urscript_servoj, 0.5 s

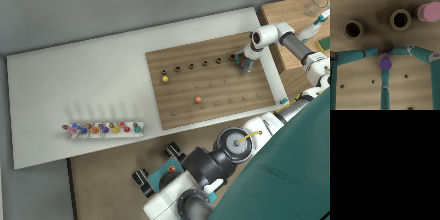R joints 86 105 -109 85 -87 65 -44, 275 -667 24, 0 0 -100, -92 -40 0, 33, tips 0 -22 199, 20 11 199, -20 12 199. Torso joints 380. Base. Camera 91 1 1212, 20 -16 -97, -62 -79 0
servoj([1.4990, 1.8264, -1.9095, 1.4920, -1.5109, 1.1409, -0.7617])
rq_move(208)
set_thumb([0.000, -0.022, 0.199])
set_index([0.020, 0.011, 0.199])
set_middle([-0.020, 0.012, 0.199])
set_torso([0.380])
set_base([0.000, 0.000, 0.0000])

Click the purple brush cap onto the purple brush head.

rq_move(231)
set_thumb([0.000, -0.012, 0.199])
set_index([0.012, 0.007, 0.199])
set_middle([-0.015, 0.008, 0.199])
set_base([0.000, 0.000, 0.0002])
